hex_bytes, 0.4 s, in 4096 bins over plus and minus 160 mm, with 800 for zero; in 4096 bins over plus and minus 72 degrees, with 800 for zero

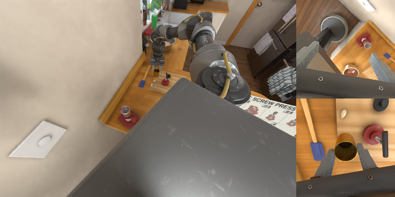R 73 579 659, 1 100 1, 99 -1 -12, 48. L -253 116 34, 0 100 0, -11 0 99, 110. Base. Head -49 57. Camera 1627, 0 84 54, 100 0 0

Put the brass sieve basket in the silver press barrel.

3335DC67F804800690997800800800800800800000800800800800800
